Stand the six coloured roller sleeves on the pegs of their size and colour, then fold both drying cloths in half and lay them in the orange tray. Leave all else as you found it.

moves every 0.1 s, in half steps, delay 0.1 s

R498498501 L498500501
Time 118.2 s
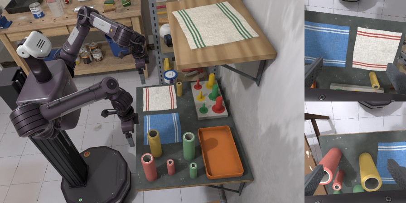C546 R449719405500600500493500600110e384634365 L461706489500600500494500600110e398637532

L499500504500504500500
L500502506500510500497e498496491
L504504509500520500500e493490488
L505506512502528501500e490488483
L504506514502532501500e489488480
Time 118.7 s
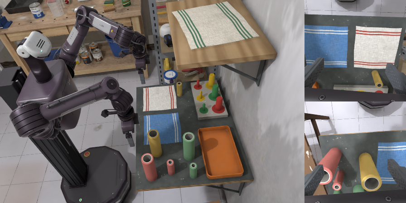C546 R449719405500600500493500600110e384634365 L462707491499600501508500600107e397635530

L506506514501534502497e489488480
L506506514501534502500e493490481
L507508512500534500500e498496487
L505508512500534500500
L507508512502534501497
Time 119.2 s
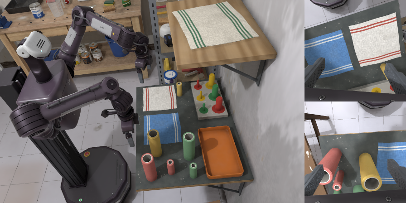C546 R449719405500600500493500600110e384634365 L464709494498600502537499593104e394633527

L507508512502534501500
L507510512501532502500e514508494
L507508512501534502500e514510494
L509506513502534501496e510508493
L507506512502534501500e509506492
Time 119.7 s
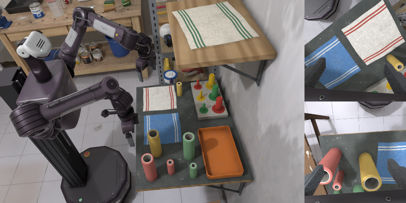C546 R449719405500600500493500600110e384634365 L467712497497600504565499576097e396634526

L507508512502532501500e510506493
L509510513502532501500e512510493
L509510511504534499500e516512494
L511508512504534499500e513510491
L513506514504534499496e512508489
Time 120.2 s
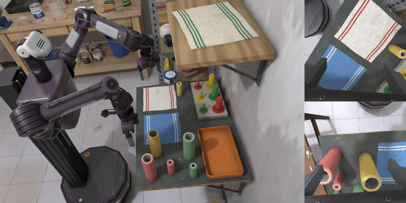C546 R449719405500600500493500600110e384634365 L470714499499600508586497551097e398635525

L513506514506532500500e510508488
L513506512507532498494e510508488
L514506515507534498500e510510495
L514508517507532496500e513512500
L516508515507532496500e510508501
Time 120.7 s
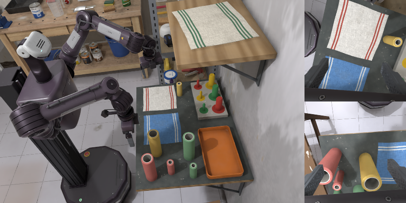C546 R449719405500600500493500600110e384634365 L474716503503599513598494521091e400637523

L516510515507532496497e509508498
L516508515510532495500e510510501
L518508516510532495500e513512506
L520506516510532495500e512512510
L520506516510532493496e511512512
